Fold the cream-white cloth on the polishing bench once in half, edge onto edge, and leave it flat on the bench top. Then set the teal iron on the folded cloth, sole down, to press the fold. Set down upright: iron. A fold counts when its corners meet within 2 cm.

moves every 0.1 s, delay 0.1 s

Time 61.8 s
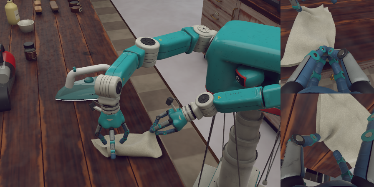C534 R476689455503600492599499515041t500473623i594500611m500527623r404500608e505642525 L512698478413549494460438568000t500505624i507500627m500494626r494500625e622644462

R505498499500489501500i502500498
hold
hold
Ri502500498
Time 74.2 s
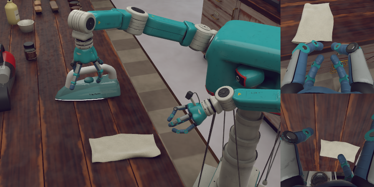C534 R451653501500600500590500457073t500457623i596500609m500543623r404500609e493623555 L534691479413549494460438568025t500519623i520500623m500481623r481500623e641640445

L546484505
L543484504
L534487503
L523491503
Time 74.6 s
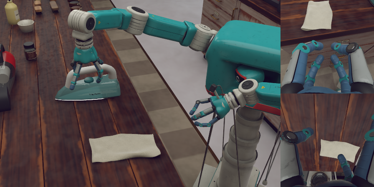C534 R451654501500600500590500457073t500457623i596500609m500543623r404500609e493623555 L553684480413549494460438568025t500519623i520500623m500481623r481500623e653634439

L511495502
hold
L500499501
hold
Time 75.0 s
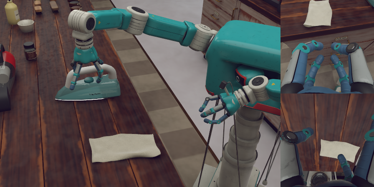C534 R451654500500600500590500457073t500457623i596500609m500543623r404500609e493623555 L557683481413549494460438568025t500519623i520500623m500481623r481500623e655633439

hold
Rt500496501i497500502m500505501r503500502
Rt500487503i490500508m500514503r510500508
Rt500478502i482500512m500521502r518500512
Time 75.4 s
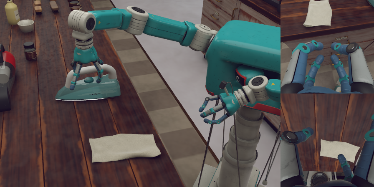C534 R451654501500600500590500457078t500454624i594500610m500545624r406500610e493623555 L557683481413549494460438568025t500519623i520500623m500481623r481500623e655633439

Rt500476498i480500511m500523499r519500511
Ri485500508m500517498r515500508
Rt500492498
Rm500504499r503500501
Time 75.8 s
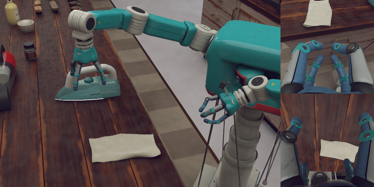C534 R451654501500600500590500457126t500429623i574500622m500571624r425500622e493623555 L557683481413549494460438568025t500519623i520500623m500481623r481500623e655633439

hold
R500498503t500505500i495500500m500496500r504500500
R498498512t500512500i488500500m500488500r512500500
R496497525499501500500t500512500r512500500
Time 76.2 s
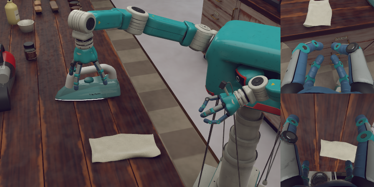C534 R451654501500600500590500457126t500430623i569500624m500570624r430500623e493622557 L557683481413549494460438568025t500519623i520500623m500481623r481500623e655633439

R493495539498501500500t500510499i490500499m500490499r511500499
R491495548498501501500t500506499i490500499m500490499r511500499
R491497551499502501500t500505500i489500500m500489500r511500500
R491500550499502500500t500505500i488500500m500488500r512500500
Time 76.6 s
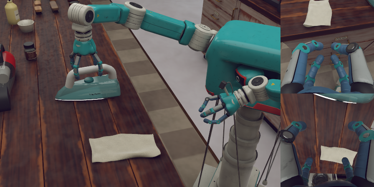C534 R448653519499600498589500455098t500443623i555500623m500555623r446500623e490623576 L557683481413549494460438568025t500519623i520500623m500481623r481500623e655633439

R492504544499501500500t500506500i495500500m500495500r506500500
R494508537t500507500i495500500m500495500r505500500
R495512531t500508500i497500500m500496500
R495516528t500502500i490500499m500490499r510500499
